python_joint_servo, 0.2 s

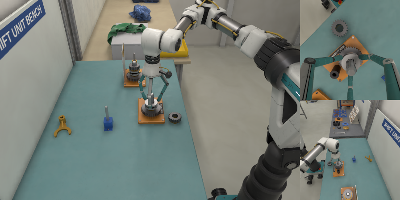R joints 114 62 -106 127 98 -86 44, 490 -261 81, 0 0 -100, 94 33 0, 55, tips 0 -31 198, 30 19 200, -31 19 200. Torso joints 305. Base. Camera 525 551 723, -3 -79 -62, -100 3 0
arm.servo_j([1.992, 1.089, -1.849, 2.221, 1.711, -1.503, 0.771])
arm.gripper.move(0.055)
arm.move_thumb(0.000, -0.031, 0.198)
arm.move_index(0.030, 0.019, 0.200)
arm.move_middle(-0.031, 0.019, 0.200)
torso.move(0.305)
base.move(0.000, 0.000, 0.000)

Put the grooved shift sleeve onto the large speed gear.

arm.servo_j([2.072, 1.073, -1.777, 2.185, 1.828, -1.600, 0.759])
arm.gripper.move(0.079)
arm.move_thumb(0.000, -0.046, 0.199)
arm.move_index(0.041, 0.024, 0.200)
arm.move_middle(-0.042, 0.024, 0.200)
